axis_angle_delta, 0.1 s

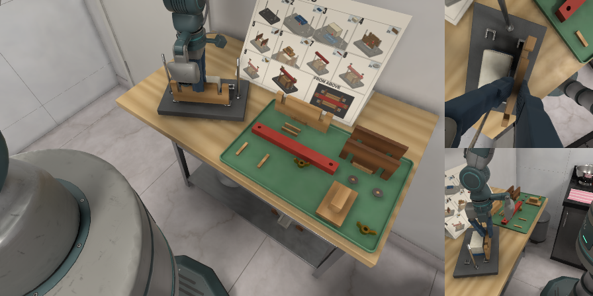R 554 50 905, -2 -1 -100, -96 -27 2, 11. Camera 47 -293 1412, 53 29 -80, 43 -90 -5

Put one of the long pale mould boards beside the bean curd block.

position: 0.7 0.4 -0.2; rotation: 0.76 -0.04 0.65 0.6; gripper: 0.0
